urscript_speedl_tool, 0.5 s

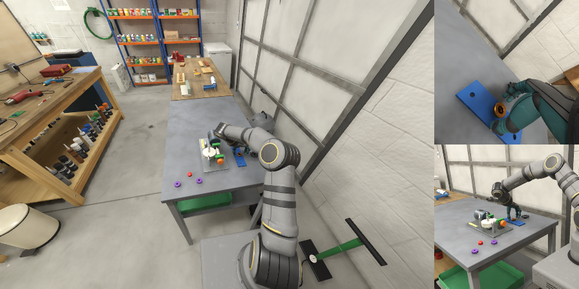R 129 601 559, 1 100 0, 98 -1 19, 49, tips 13 8 105, 20 70 106, 6 70 105. Base. Camera 627, 0 69 72, 100 0 0

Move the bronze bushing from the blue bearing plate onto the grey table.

speedl(in_tool([0.000, 0.000, 0.007, 0.00, 0.00, 0.00]), a=5)
rq_move(170)
set_thumb([0.002, 0.043, -0.004])
set_index([0.000, -0.026, -0.002])
set_middle([-0.001, -0.026, -0.002])
set_base([0.000, 0.000, 0.000])
